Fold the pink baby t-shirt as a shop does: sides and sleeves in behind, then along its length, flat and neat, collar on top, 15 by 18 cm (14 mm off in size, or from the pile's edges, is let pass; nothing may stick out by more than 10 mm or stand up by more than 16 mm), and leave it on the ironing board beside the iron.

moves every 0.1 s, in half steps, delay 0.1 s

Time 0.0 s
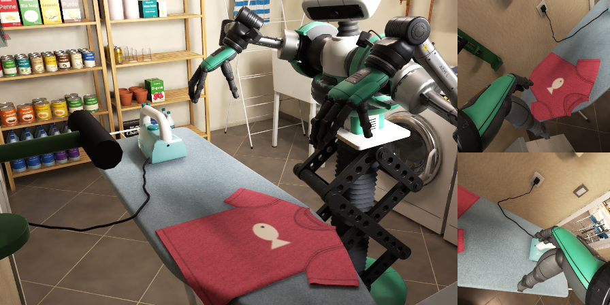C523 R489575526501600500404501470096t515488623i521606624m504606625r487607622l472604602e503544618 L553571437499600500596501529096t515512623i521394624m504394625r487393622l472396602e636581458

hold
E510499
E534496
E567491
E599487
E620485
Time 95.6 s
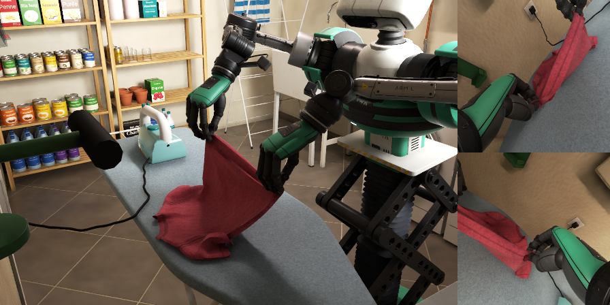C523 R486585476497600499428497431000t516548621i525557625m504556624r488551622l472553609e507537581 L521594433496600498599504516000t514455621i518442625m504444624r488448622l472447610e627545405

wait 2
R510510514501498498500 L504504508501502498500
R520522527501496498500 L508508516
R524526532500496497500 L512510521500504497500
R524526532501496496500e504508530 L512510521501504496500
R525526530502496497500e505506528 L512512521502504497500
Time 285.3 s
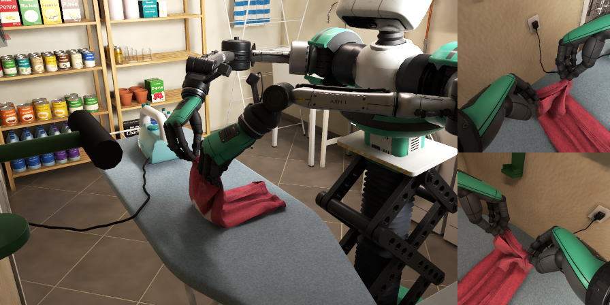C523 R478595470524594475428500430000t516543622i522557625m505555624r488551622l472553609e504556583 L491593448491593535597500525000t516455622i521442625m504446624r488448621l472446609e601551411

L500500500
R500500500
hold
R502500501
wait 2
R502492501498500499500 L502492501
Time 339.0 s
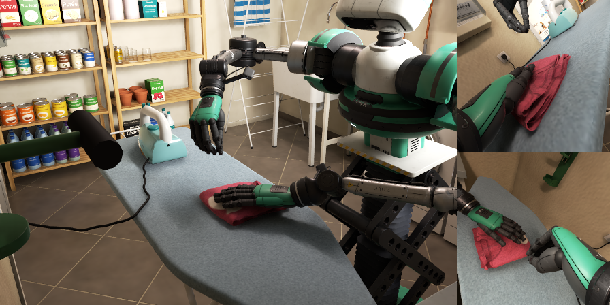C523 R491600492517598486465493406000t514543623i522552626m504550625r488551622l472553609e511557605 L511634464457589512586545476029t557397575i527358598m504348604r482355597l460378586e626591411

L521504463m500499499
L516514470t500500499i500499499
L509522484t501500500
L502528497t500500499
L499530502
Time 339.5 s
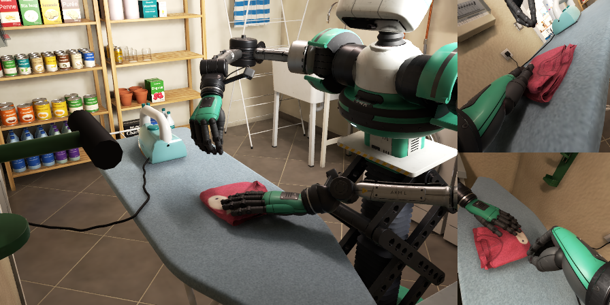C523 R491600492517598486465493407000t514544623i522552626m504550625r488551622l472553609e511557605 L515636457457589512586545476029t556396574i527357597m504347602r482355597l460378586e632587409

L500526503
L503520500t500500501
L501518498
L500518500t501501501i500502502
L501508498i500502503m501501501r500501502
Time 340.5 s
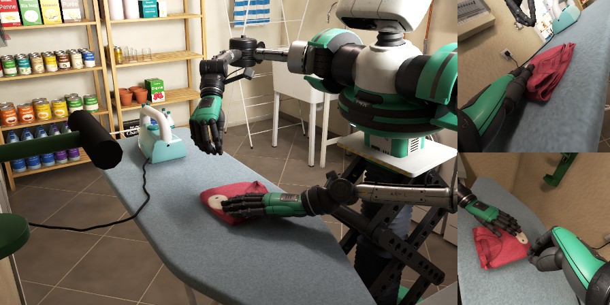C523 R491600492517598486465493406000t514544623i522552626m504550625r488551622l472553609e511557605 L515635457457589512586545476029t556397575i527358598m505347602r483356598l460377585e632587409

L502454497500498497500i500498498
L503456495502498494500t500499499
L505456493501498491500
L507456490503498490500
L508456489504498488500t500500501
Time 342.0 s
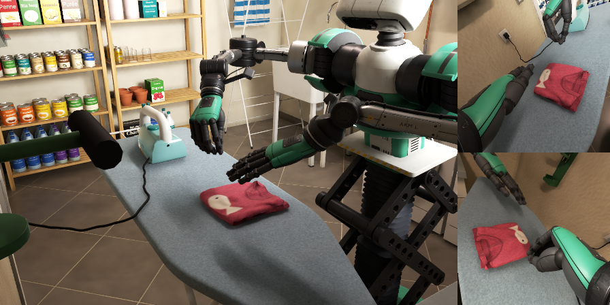C523 R491600492517598486465493407000t514543623i522552626m504550625r488551622l472553609e511557605 L524601447494598517599508485030t556396574i527356597m505347602r483355597l460377585e629565404

hold
hold
R518504503507506500500t500501500i500498500m500500499
R537510504516510502500t500498500i500501500m500502500r500502500l500502500
R542514503519512504500t500490500i501511501m500508500r500508500l500507500
R539514503518512503500t500494501i500504500m500504501r500504500l500504500
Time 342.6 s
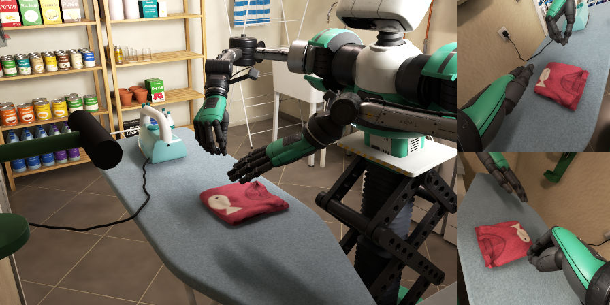C523 R495601493516598491462498408000t514543623i522553626m504550625r488552622l472553609e510556604 L524600446495598518599507485030t556396574i527356597m505347602r483355597l460377585e629565404

R537514504516510502500t500491501i500507500m500508500r500507500l501506500
R537516504516508502500t500496500i499501499m500504500r500503500l500504500
R532516503513508502500t501492500i499507499m500509500r500508500l500507500
R528516502512506501500t501498500i500502500m500502500r500503500l500503500
R526516501510504503500t500494500i500506500m500506500r500507500l500507500
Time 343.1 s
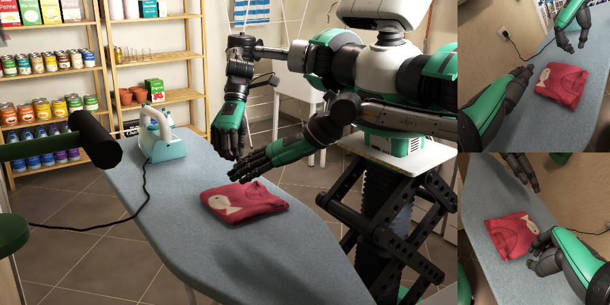C523 R504606494513599504453510412014t514532624i521561626m504561625r488561622l472562609e509554600 L524600446495598518599507485030t556396574i527356597m505347602r483355597l460377585e629565404

R523518499508504503500t500498501i500502500m500503500r500503500l500504500
R520518499506504502500t500493501i499507500m500508500r500508500l500508500e495496489
R517520500t501489500i500511500m500512500r500511500l500512500e497496493
R516520499t500487500i500514500m500514500r500513500l501512500
R514520498l500509500
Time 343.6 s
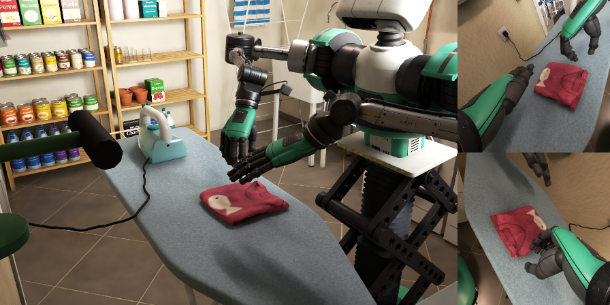C523 R510611495512599510450515415033t515523625i521571626m504571625r488572622l472574610e508553597 L524600446495598518599507485030t556396574i527356597m505347602r483355597l460377585e629565404

R511522498t500495500
R508522499
R507524497r500501500
R507522497
R503512500
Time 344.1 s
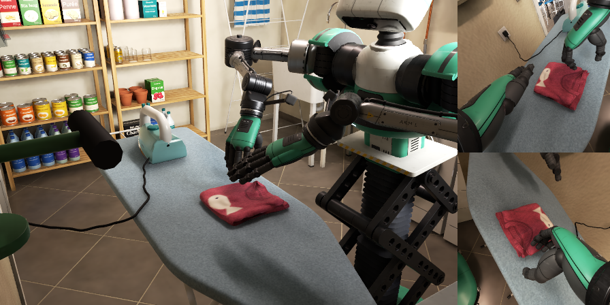C523 R513617494512599511450515415052t515514625i521580626m504581625r488580622l472583610e507556595 L524600446495598518599507485030t556396574i527356597m505347602r483355597l460377585e629565404

hold
R500500500
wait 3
R500500500
R500502500
hold
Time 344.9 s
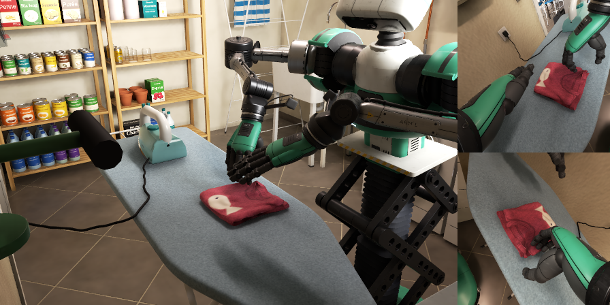C523 R513619494512599510450515415052t515514625i521580626m504581625r487581622l472583610e507556595 L524600446495598518599507485030t556396574i527356597m505347602r483355597l460377585e629565404

R500504500
R500504500
R500504500501500498500
R500506500
R500506500
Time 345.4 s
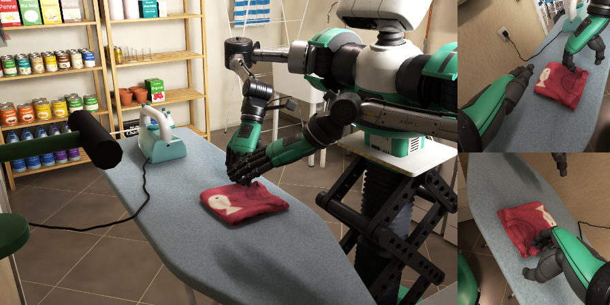C523 R513620494513599511450516415052t515514625i521580626m504581625r487581622l472583610e507557595 L524600446495598518599507485030t556396574i527356597m505347602r483355597l460377585e629565404

R500506500
R502504501
R502504501
R500506500
R500506500
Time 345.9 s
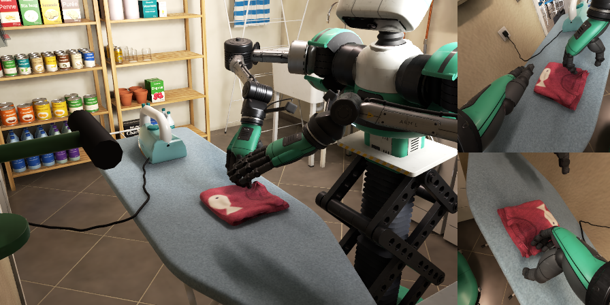C523 R513621494513599511450516415052t515514625i521580626m504581625r487581622l472583610e507557594 L524600446495598518599507485030t556396574i527356597m505347602r483355597l460377585e629565404

R500504500
R500504500
R500498500m501500500
hold
hold
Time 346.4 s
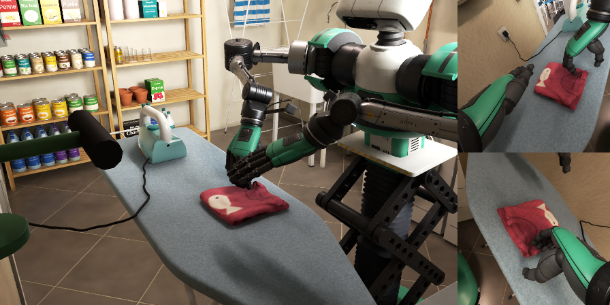C523 R513622494513599511450516415052t515513625i521580626m504580625r487581622l472583610e507558594 L524600446495598518599507485030t556396574i527356597m505347602r483355597l460377585e629565404

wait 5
Rm499500500
R502500501
R504500501
R506500502
R506500502
R506500502
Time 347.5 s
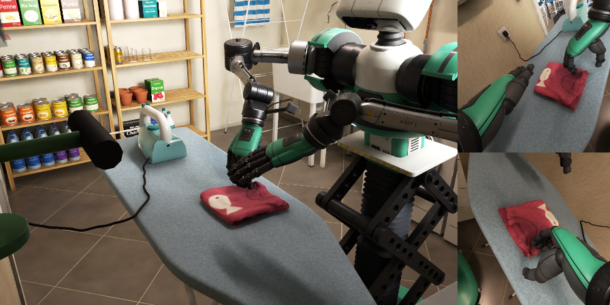C523 R514622494513599511450516415052t515513625i521581626m503580625r487581622l472583610e507558594 L524600446495598518599507485030t556396574i527356597m505347602r483355597l460377585e629565404

R508500503
R506500502m501500500
R504500501
R504500501
hold
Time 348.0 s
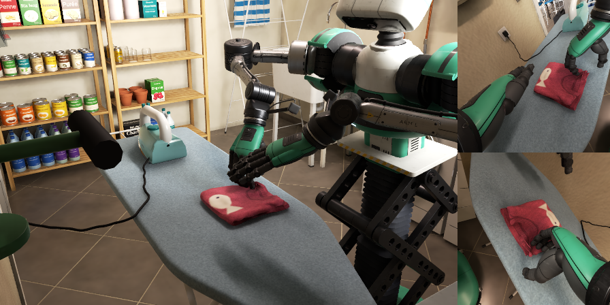C523 R515622494513599511450516415052t515513625i521581626m504580625r487581622l472583610e507558594 L524600446495598518599507485030t556396574i527356597m505347602r483355597l460377585e629565404

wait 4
R500502500
hold
hold
hold
R503496502i500499500
R505494503502498501500m499500501
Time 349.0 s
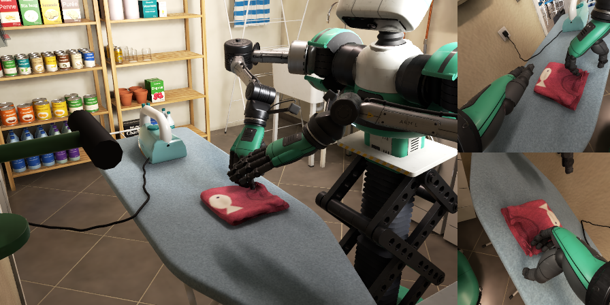C523 R515622494513599511450516415052t515513625i521581626m504580625r487581622l472583610e507558594 L524600446495598518599507485030t556396574i527356597m505347602r483355597l460377585e629565404

R505494503
R503496502500498500500
R505496503m500500499
R507498505500498500500
R508498506
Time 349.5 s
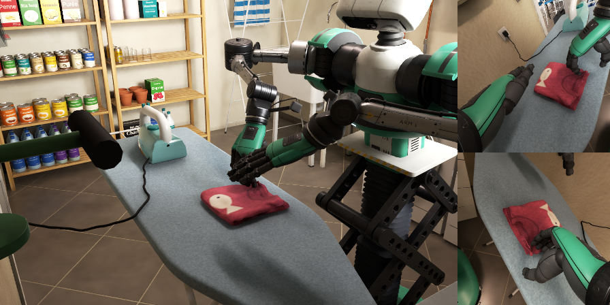C523 R516621495512599511451516414052t515513625i521580626m503580626r488581622l472583610e507558595 L524600446495598518599507485030t556396574i527356597m505347602r483355597l460377585e629565404

R508500506500498500500
R508500506
R508500506
R507502505
R505504503
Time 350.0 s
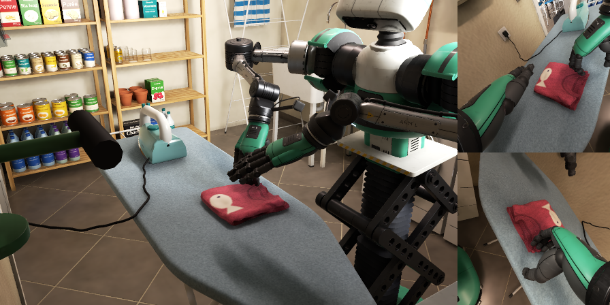C523 R518621497512599511452516414052t515513625i521580626m504581625r487581622l472583610e507558596 L524600446495598518599507485030t556396574i527356597m505347602r483355597l460377585e629565404

R503504502
hold
R502500501
hold
hold
R500500500
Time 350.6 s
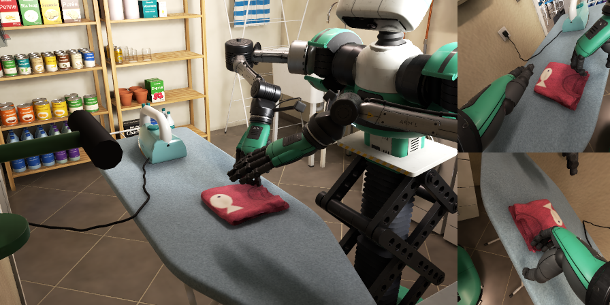C523 R519622497512599512452516414052t515513625i521580626m504581625r488581622l472583610e507558597 L524600446495598518599507485030t556396574i527356597m505347602r483355597l460377585e629565404

R500502500
R500504500i500500499
R500506500
R500506500
R502506501
R502506501i499501501
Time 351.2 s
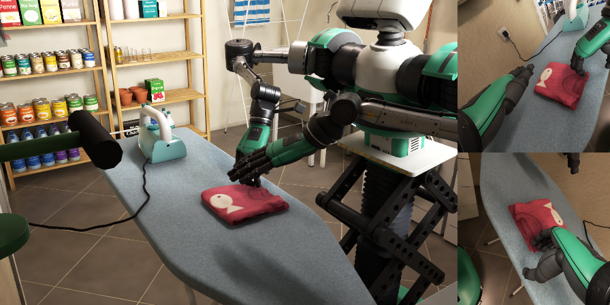C523 R519623497512599511452516414052t515513625i521580625m504580625r488581622l472583610e507559597 L524600446495598518599507485030t556396574i527356597m505347602r483355597l460377585e629565404

R502506501m501500501
R500500500
hold
Ri500501500
Rm500501500
Ri501502500
